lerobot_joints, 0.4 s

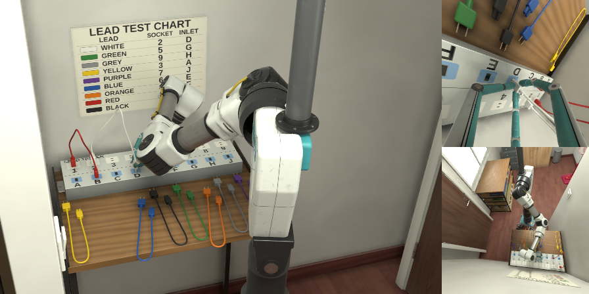R joints 47 11 89 86 -10 -108 -103, 402 -620 898, 59 17 -79, 76 20 61, 12, tips 0 -6 197, 14 8 198, -13 8 198. Torso joints 518. Base. Camera 132 1085 2116, 0 -83 -56, -100 -2 3
{"j1.pos": 47.0, "j2.pos": 11.5, "j3.pos": 89.2, "j4.pos": 86.4, "j5.pos": -10.2, "j6.pos": -107.6, "j7.pos": -102.5, "grip.pos": 7, "thumb_x.pos": 0.0, "thumb_y.pos": -6.1, "thumb_z.pos": 196.8, "index_x.pos": 14.0, "index_y.pos": 8.4, "index_z.pos": 198.5, "middle_x.pos": -12.7, "middle_y.pos": 8.1, "middle_z.pos": 198.3, "t1.pos": 518.4, "forward.pos": 0.0, "left.pos": 0.0, "turn_left.pos": 0.0}

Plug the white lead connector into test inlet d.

{"j1.pos": 46.7, "j2.pos": 11.3, "j3.pos": 89.4, "j4.pos": 85.9, "j5.pos": -10.2, "j6.pos": -106.9, "j7.pos": -102.5, "grip.pos": 7, "thumb_x.pos": 1.0, "thumb_y.pos": -6.2, "thumb_z.pos": 196.9, "index_x.pos": -15.7, "index_y.pos": 2.2, "index_z.pos": 186.8, "middle_x.pos": 16.0, "middle_y.pos": 1.0, "middle_z.pos": 187.3, "t1.pos": 518.3, "forward.pos": 0.1, "left.pos": 0.0, "turn_left.pos": 0.0}
